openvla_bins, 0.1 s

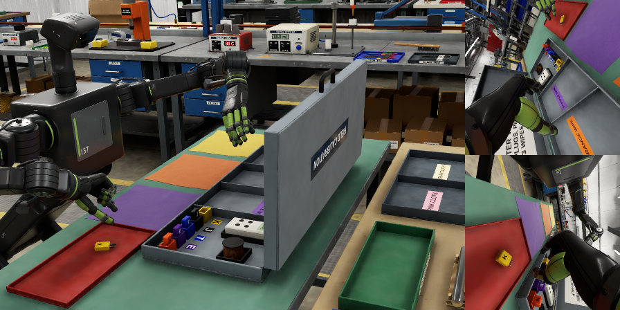R -293 141 1380, 63 67 38, -3 -48 88, 21, tips 15 22 124, 15 72 125, 6 43 74, -10 41 66, -21 40 60. L 32 -55 1607, 42 90 15, 42 -33 84, 90, tips 15 6 124, 21 -99 126, 4 -100 126, -13 -100 122, -28 -100 105. Base. Camera 679, -5 -94 -34

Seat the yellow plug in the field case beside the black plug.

121 131 127 122 131 117 57 128 128 128 128 128 128 128 128 128 128 128 128 128 128 128 128 128 128 128 128 128 240 128 128 128 128 128 128 128 128 128 128 128 128 128 128 128 128 128 128
